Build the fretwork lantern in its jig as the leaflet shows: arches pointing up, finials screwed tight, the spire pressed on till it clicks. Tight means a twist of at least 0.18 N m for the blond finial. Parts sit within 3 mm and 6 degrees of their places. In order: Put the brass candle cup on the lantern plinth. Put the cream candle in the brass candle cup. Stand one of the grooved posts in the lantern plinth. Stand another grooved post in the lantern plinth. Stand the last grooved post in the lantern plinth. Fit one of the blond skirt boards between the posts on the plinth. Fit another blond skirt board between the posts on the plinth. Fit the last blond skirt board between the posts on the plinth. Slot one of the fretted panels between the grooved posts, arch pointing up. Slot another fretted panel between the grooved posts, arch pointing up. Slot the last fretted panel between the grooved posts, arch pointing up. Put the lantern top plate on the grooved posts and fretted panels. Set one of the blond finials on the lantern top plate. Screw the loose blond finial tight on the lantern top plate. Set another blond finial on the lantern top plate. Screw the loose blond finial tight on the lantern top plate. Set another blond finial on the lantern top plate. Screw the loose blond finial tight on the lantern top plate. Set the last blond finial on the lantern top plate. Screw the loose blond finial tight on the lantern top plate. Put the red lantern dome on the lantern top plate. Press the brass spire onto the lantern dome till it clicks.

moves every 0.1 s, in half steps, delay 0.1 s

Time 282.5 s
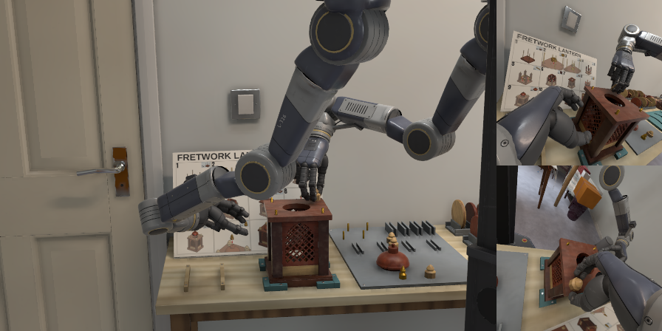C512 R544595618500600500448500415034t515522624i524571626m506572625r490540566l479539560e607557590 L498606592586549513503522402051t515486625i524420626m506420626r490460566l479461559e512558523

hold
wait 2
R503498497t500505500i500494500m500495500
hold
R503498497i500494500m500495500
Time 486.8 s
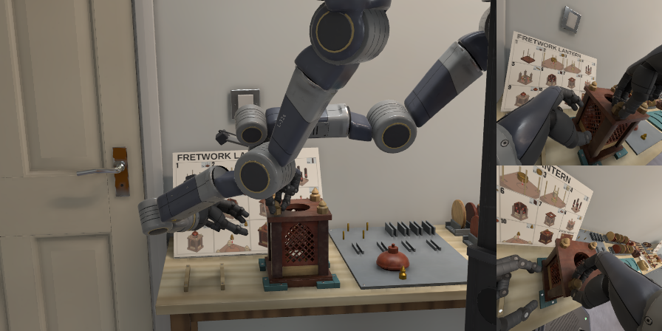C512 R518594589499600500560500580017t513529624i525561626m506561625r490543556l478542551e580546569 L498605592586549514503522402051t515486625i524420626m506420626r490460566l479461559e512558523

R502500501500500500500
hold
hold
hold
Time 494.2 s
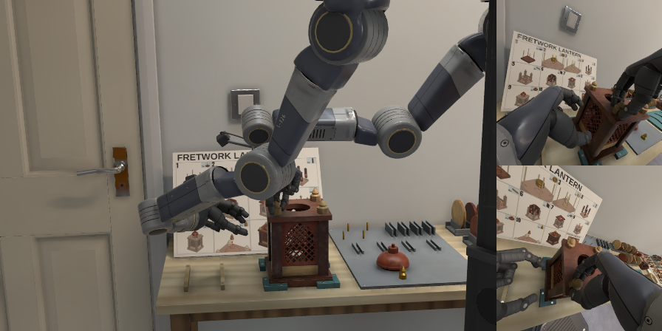C512 R518595588500600500534500594022t515527624i524564626m506565625r490542556l478541551e589553573 L498606592586549514503522402051t515486625i524420626m506420626r490460566l479461559e512558523

R503498500500390500500t500494500i500507500m500506500r500500503l500499501
R504498498502390501500t500496500r500499504l501498505
R503500497502390501500t500498500i499504500r500497504l500499504
R501500498500390500500r500499505l500499503
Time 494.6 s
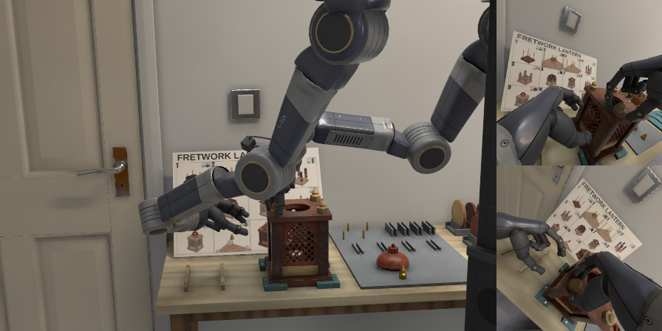C512 R518595588500600500454500589034t515522624i524571626m506571625r490542559l478540554e609563579 L498606592586549514503522402051t515486625i524420626m506420626r490460566l479461559e512558523

R502498501499392502500r500499505l500500502e565512519
R503498500499394502500t500501500
R503498500499396502500l501500502
R502500501499396502500r500500502
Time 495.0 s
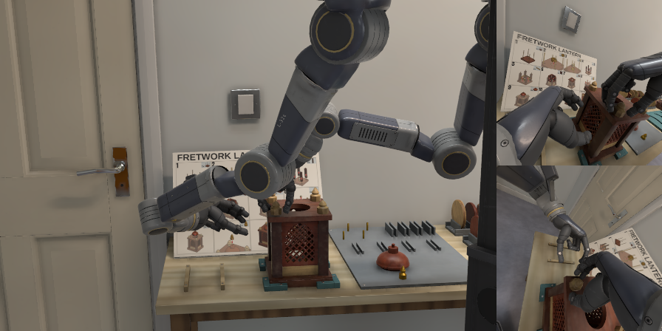C512 R518595588501600500404501528034t515522624i523571626m506571625r490540565l478540557e619564584 L498605592586549514503522402051t515486625i524420626m506420626r490460566l479461559e512558523

R503500503499394502500l500500502
R503500503499390502500l500500502
R502498501498390499500
R502498501498390499500
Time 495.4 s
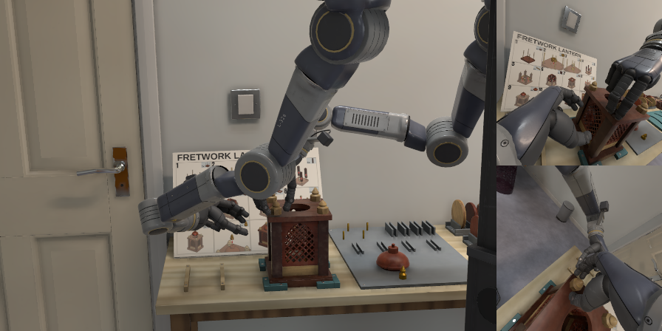C512 R519595589500600501413501450033t515523624i523571626m506571625r490540566l478539559e613555596 L498606592586549514503522402051t515486625i524420626m506420626r490460566l479461559e512558523

R503496500497388500500
R501494498497390500500
R500494497497404500500
R503494497500422500500
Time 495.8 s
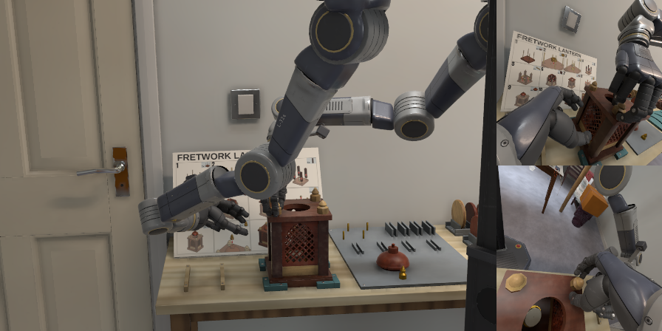C512 R518595589500600500477500403033t515523624i523571626m506571625r490540566l478539560e593539600 L498606593586549513503522402051t515486625i524420626m506420626r490460566l479461559e512558523

R503496497500452500500
R504496498500482500500
R506498500
hold
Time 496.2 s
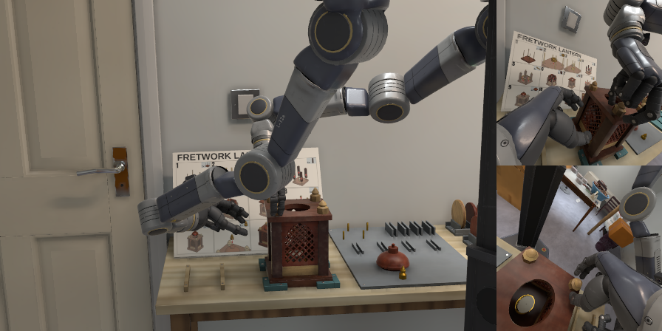C512 R518595588500600500506500400033t515523624i523571626m506571625r490540566l478539560e586534598 L498606592586549514503522402051t515486625i524420626m506420626r490460566l479461559e512558523

hold
hold
R501498498t500504500i500494500m500495500
hold
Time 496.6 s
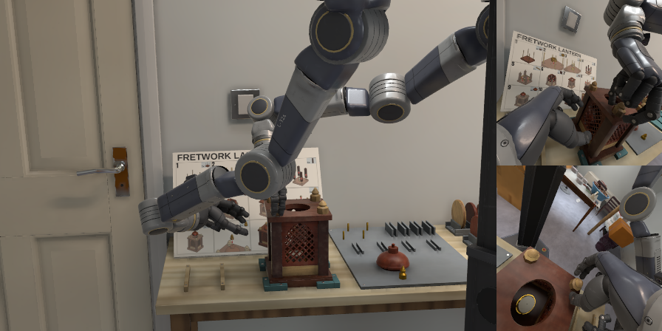C512 R518595589500600500506500400033t515523624i523571626m506571625r490540566l478539560e586534598 L498606592586549513503522402051t515486625i524420626m506420626r490460566l479461559e512558523

Rt500504500i500494500m500495500
Rt500504500i500494500m500495500
Rt500504500i500494500m500495500
R503498500500504500500t500501500i500499499m500495500
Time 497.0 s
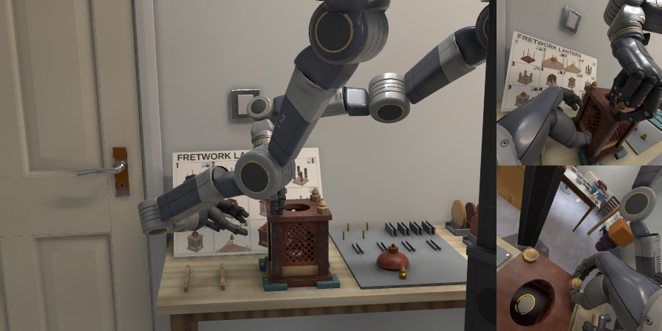C512 R518595589500600500506500400022t515527624i524564626m506564625r490540566l478539560e586534598 L498606592586549514503522402051t515486625i524420626m506420626r490460566l479461559e512558523

R503500500500524500500t500504499i499496498m500498499r500500499
R504500501500546500500t501512497i499492498m500495498r500500497l501500498e551534520
R504498501500566500500t502519495i498488497m499493497
R504498501500578500500t503515495i498490497m499494497r500500497l501500497
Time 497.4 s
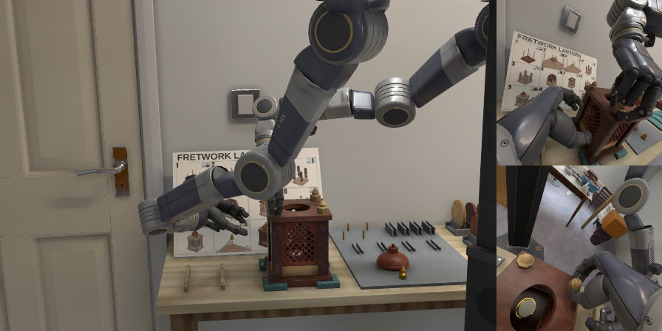C512 R518595589501600500482500402018t513529624i524563626m507562625r490540565l479539558e596541601 L498606592586549514503522402051t515486625i524420626m506420626r490460566l479461559e512558523

R504500498500582503500t504516495i498489496m500494497r500500497
R504500498500582503500t504514496r500500497l501500498
R504498498500582500500t505516495r500500497l500500498e564546480
R504500498500582500500t505518494i498488496m499493497r500500497l500500498
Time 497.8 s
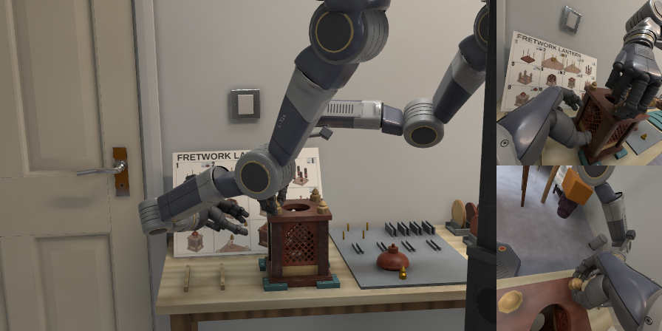C512 R518595589500600500428500430017t513530624i524563625m507562625r490540561l479540556e612553598 L498606592586549513503522402051t515486625i524420626m506420626r490460566l479461559e512558523

R504500498500582500500t506519494l500500498
R503498497500582500500r500501497l500501498
R503498497500582500500i497487496l500501498
R503498497500582500500
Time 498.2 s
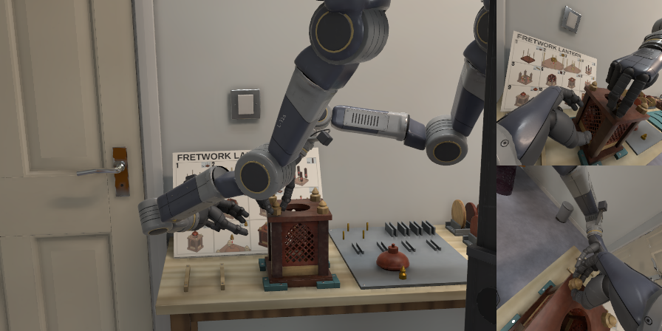C512 R518595589500600500401500485017t513530624i524563625m506561624r490540558l479540553e620561589 L498606592586549513503522402051t515486625i524420626m506420626r490460566l479461559e512558523

R504498495501582498500
R503498497501582498500r499501499l500501499
R501500496501582498500
R501500496501582498500
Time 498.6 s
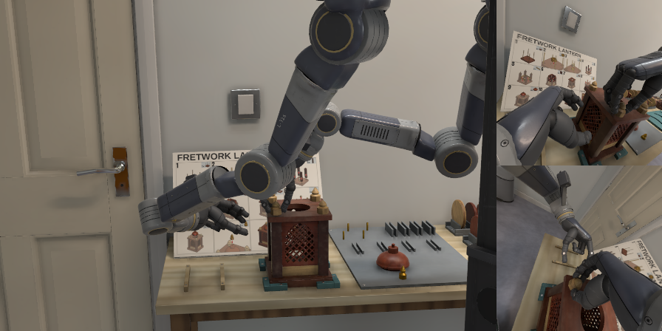C512 R518595589499600499411500545017t514530624i524563626m505561624r490541557l478541552e617564581 L498606592586549513503522402051t515486625i524420626m506420626r490460566l479461559e512558523

R501500496501582498500t506520494r500502499e446486496
R501500496501582498500
R500500497501582498500
R500500497500582497500
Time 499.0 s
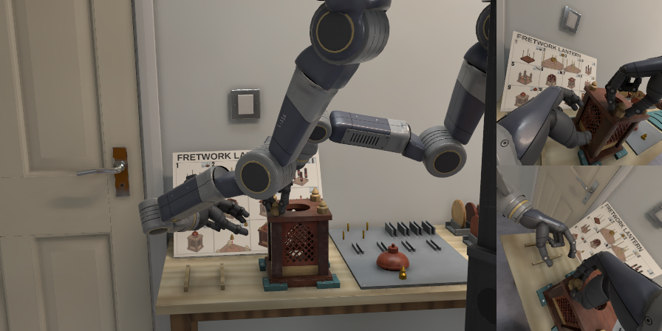C512 R518595589499600500453500589017t514530624i524563626m505561624r490543556l478542551e606561579 L498605593586549513503522402051t515486625i524420626m506420626r490460566l479461559e512558523

R500498497500582497500
R500498497501582498500
R498498499501582498500
R500498500500582497500
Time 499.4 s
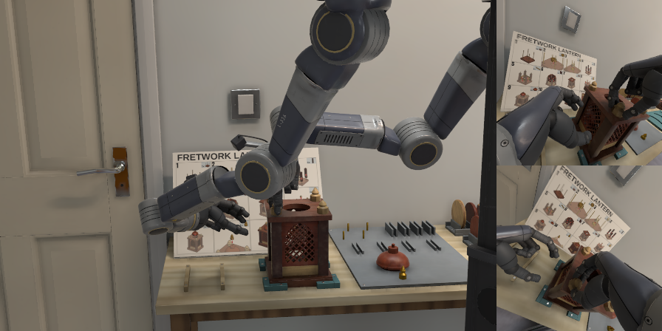C512 R518595589499600500513500599017t513529624i523562626m505560624r490543556l478542551e590554574 L498605592586549513503522402051t515486625i524420626m506420626r490460566l479461559e512558523

R501498498498572499500
R500498497498558499500t507521493m501495498
R500498497500534497500
hold
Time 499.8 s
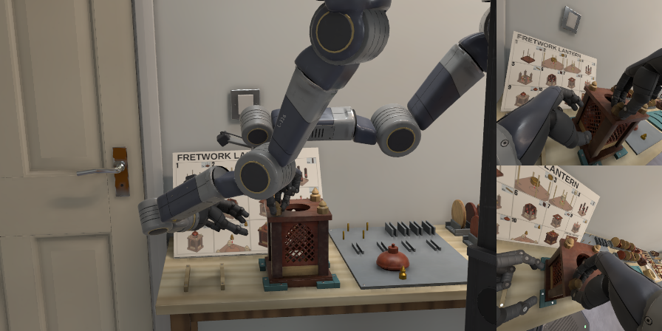C512 R518595589500600500558500581017t513529624i523562626m506561624r490543556l478542551e580546569 L498605592586549514503522402051t515486625i524420626m506420626r490460566l479461559e512558523

R501498498500502500500
hold
hold
hold
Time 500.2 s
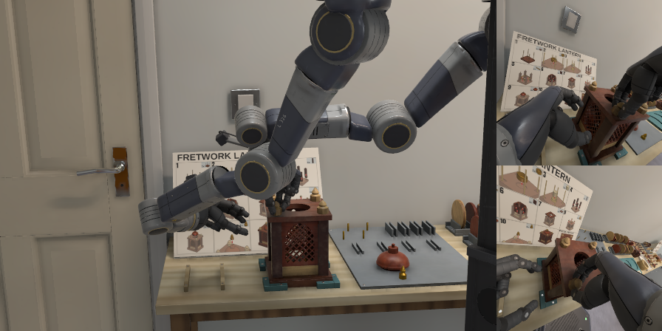C512 R518595589500600500560500580017t513529624i523562626m506561624r490543556l478542551e580546569 L498605592586549514503522402051t515486625i524420626m506420626r490460566l479461559e512558523

R503500500500500500500
hold
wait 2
Rt507517494i498489496m499496498
R500500500498494499500t503507498i499495498m500498499
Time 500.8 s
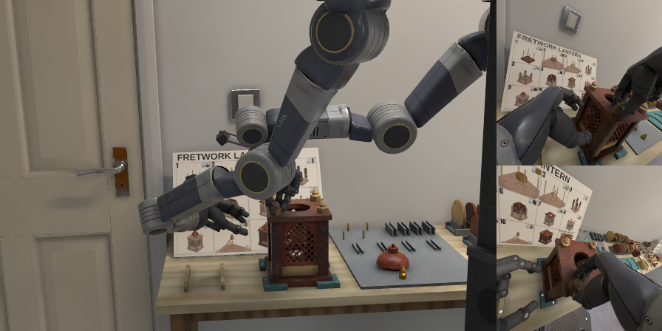C512 R519595589499600501561500580017t513529624i523562626m506561624r490543556l478542551e580546569 L498605592586549514503522402051t515486625i524420626m506420626r490460566l479461559e512558523

R500500500498470499500t500499500i500501500m500501500
R502498501498440499500t500498500i500502500m501502500
R503498500498414499500t500498500i500503500m500503500
R503500497501398498500t500497500i500504500m500504500
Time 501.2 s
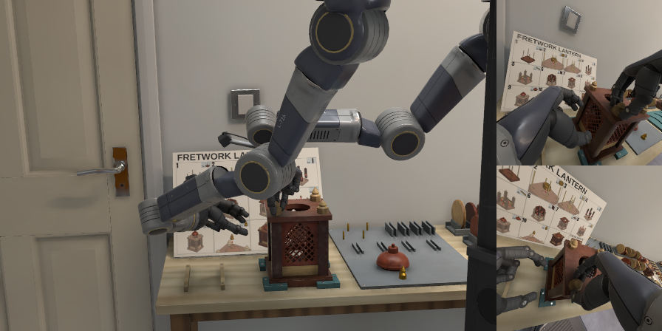C512 R518595589499600499525501597023t514526624i523565626m506564624r490543556l478542551e589553573 L498606592586549513503522402051t515486625i524420626m506420626r490460566l479461559e512558523

R505500497501390498500t500495500i500507500m500507500r500499504l501498502
R505500497500390500500t501495500m500506501l501497503
R504498495500390500500t501498500m500504501r500498507l500498505e590532524
R503498497500390500500
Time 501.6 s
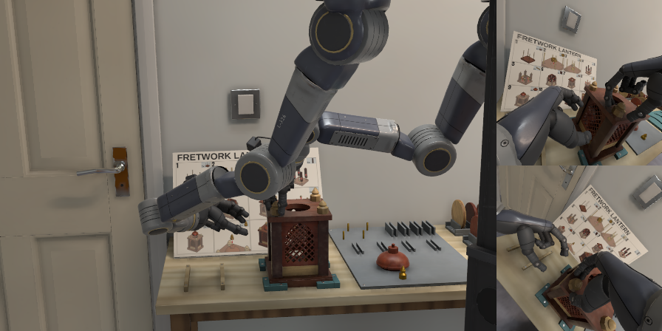C512 R518595589501600500446500584035t514521624i523571626m506570625r490541560l479539554e609563578 L498605592586549514503522402051t515486625i524420626m506420626r490460566l479461559e512558523

R501500498499392502500t501501500m500501500r500500503l501500503
R501502498499394502500r500500502l501500502
R501500498499394502500r500500502
R502500501499394502500l500500502
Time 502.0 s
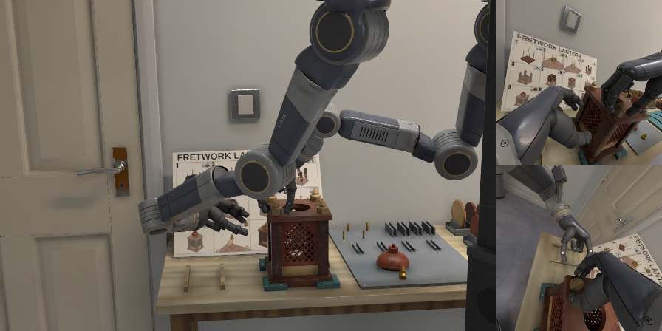C512 R518595588501600500402501519034t515522624i523571626m506571625r490541564l479539558e619564583 L498606592586549514503522402051t515486625i524420626m506420626r490460566l479461559e512558523

R502500501499394502500r500500502
R502500501500392500500
R503498500498390499500
R503498500498388499500
